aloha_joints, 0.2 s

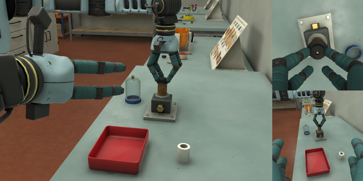R joints 57 35 -28 62 121 -92 18, 572 -168 264, -2 97 -24, 100 2 -1, 112, tips 19 -66 131, 19 66 131, -19 66 131, -19 -66 131. L joints 85 44 -82 71 -95 92 -154, 576 296 123, 0 0 -100, -100 0 0, 21, tips 18 18 132, 19 -19 132, -19 -16 132, -19 16 132. Torso joints 721. Base. Camera 834 -560 410, -36 86 -35, 92 38 0
[1.479, 0.766, -1.431, 1.231, -1.662, 1.613, -2.683, 0.19, 0.018, 0.018, 0.132, 0.019, -0.019, 0.132, -0.019, -0.016, 0.132, -0.019, 0.016, 0.132, 0.994, 0.612, -0.491, 1.074, 2.112, -1.602, 0.318, 1.00, 0.019, -0.066, 0.131, 0.019, 0.066, 0.131, -0.019, 0.066, 0.131, -0.019, -0.066, 0.131, 0.721, 0.000, 0.000, 0.000]

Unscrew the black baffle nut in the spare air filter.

[1.467, 0.791, -1.420, 1.288, -1.667, 1.619, -2.173, 0.04, 0.018, -0.001, 0.121, 0.019, 0.010, 0.115, -0.019, 0.011, 0.115, -0.019, -0.011, 0.115, 0.994, 0.611, -0.491, 1.073, 2.112, -1.602, 0.317, 1.00, 0.019, -0.066, 0.131, 0.019, 0.066, 0.131, -0.019, 0.066, 0.131, -0.019, -0.066, 0.131, 0.721, 0.000, 0.000, 0.000]
